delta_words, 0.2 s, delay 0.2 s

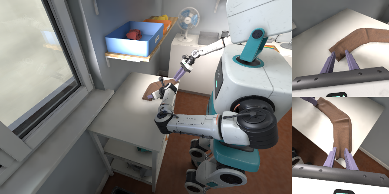R 245 725 1057, -55 83 -11, -20 0 98, 32. L 26 724 835, -43 69 58, 80 0 60, 40. Base. Camera 1545, -2 66 75, 100 2 0

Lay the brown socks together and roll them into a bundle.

R up 30 near 1 cw 12 tipright 3 open 6 L right 6 up 47 near 32 tipnear 1 ccw 1 B500500500
